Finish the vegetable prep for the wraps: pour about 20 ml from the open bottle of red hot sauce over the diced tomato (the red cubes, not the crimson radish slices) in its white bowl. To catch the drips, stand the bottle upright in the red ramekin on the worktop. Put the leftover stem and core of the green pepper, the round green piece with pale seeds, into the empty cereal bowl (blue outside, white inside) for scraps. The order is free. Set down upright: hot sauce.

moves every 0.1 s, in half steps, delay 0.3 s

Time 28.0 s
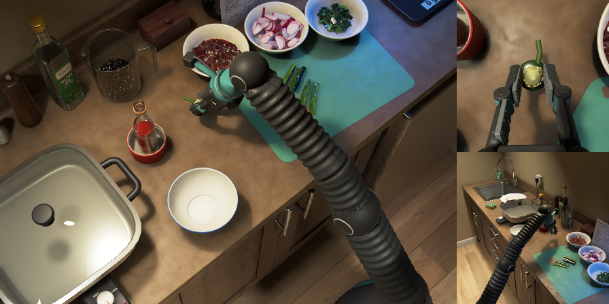C562 R480797441454586523545500589025e566805380

R510460404507492519500
R509472396506492513500
R514484393503492507500
R516494393500492500500
R515500395500492498500
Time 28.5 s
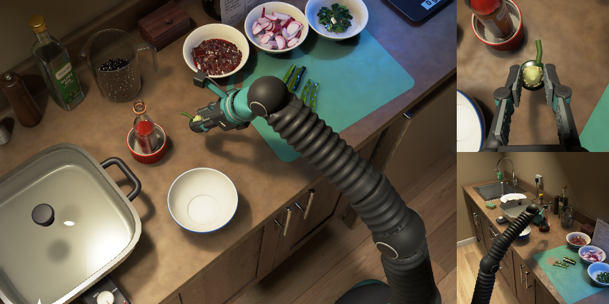C562 R481787420440576524539501592025e586790359

R515502397500492498500
R517510399498494498500
R513522409497494493500
R507544432496494487500
R501564458495496483500
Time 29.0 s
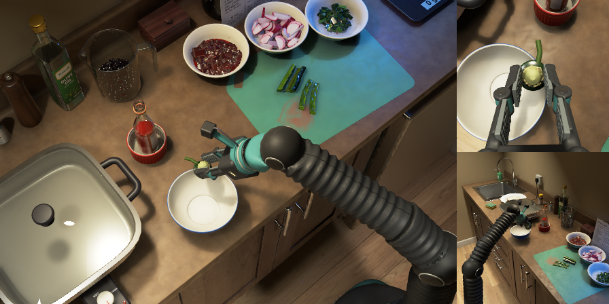C562 R485788392438576521533500594025e601786346

R497568481493498483500
R497558495495500483500
R498542502496500487500
R500526500497500493500
R502510500498500498500
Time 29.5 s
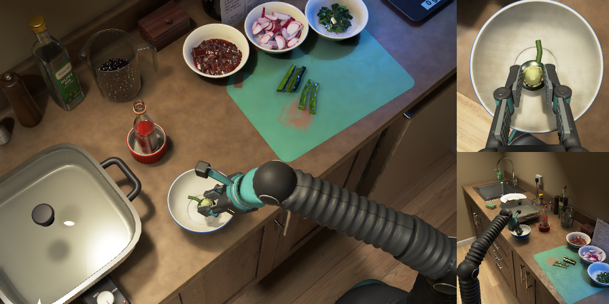C562 R486802381449584517531500595025e602786345

hold
hold
hold
R500500500500500500523
hold
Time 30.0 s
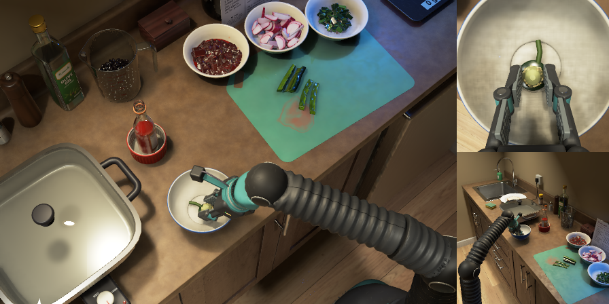C562 R486806381452586515531500595025e601786345

hold
hold
hold
hold
R502492500
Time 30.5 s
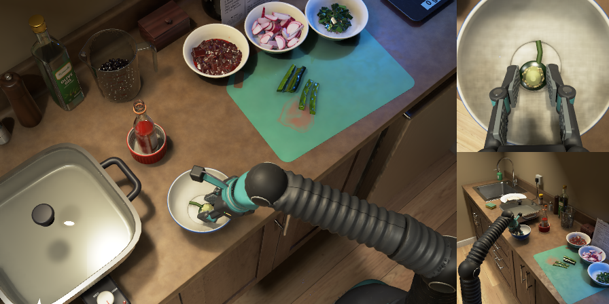C562 R486806381452586515531500595047e601786345

R504478501502500502500
R512458498503500509508
R528436492504500513500
R543422487504500513526
R552424482504500513500
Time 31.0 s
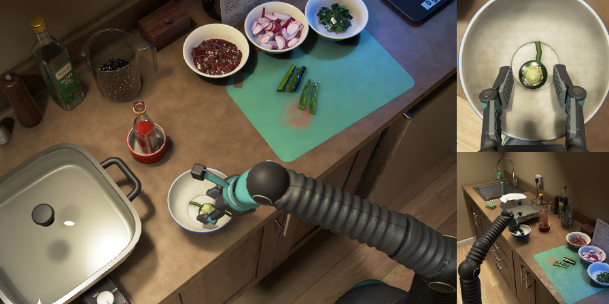C562 R487801381449585516531500595048e602786345

R549438484504500513533
R538458490503500509500
R519480495
R506492499
hold
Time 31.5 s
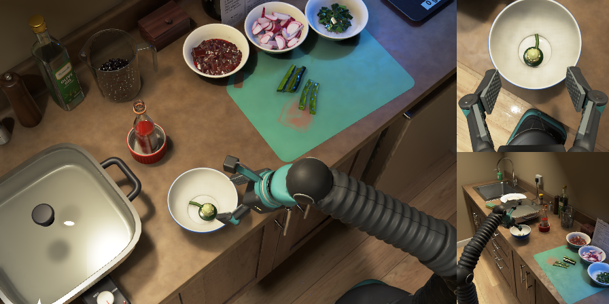C562 R499784377440578519531500595082e614785341

hold
hold
hold
hold
hold
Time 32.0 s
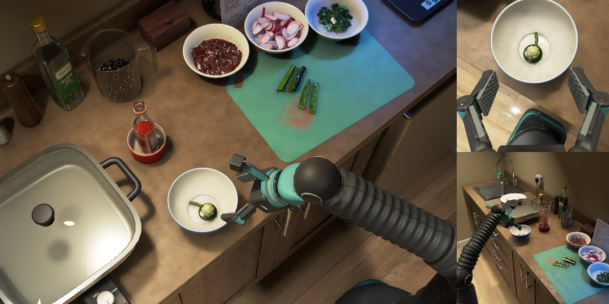C562 R499783377440578519531500595082e614785341

hold
hold
hold
hold
hold
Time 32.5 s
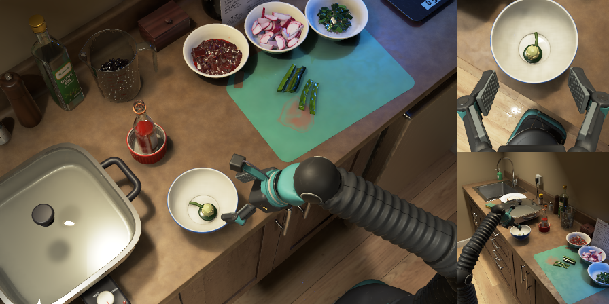C562 R499783377440578519531500595082e614785341

hold
hold
hold
hold
hold
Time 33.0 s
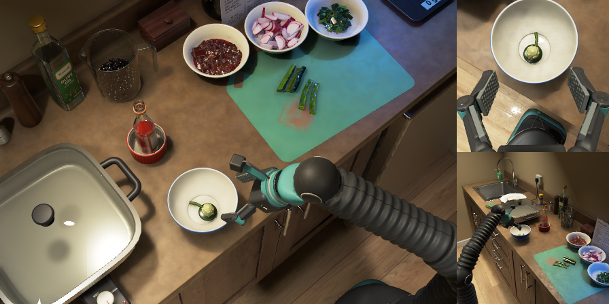C562 R499783377440578519531500595082e614785341

hold
hold
hold
hold
hold
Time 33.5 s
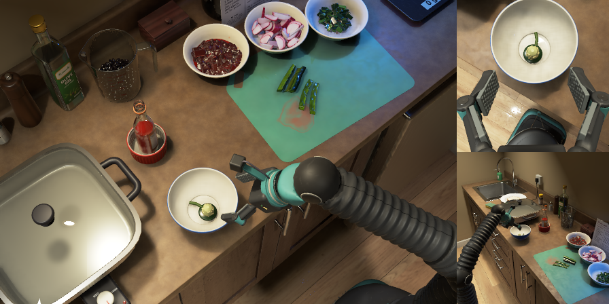C562 R499783377440578519531500595082e614785341

done
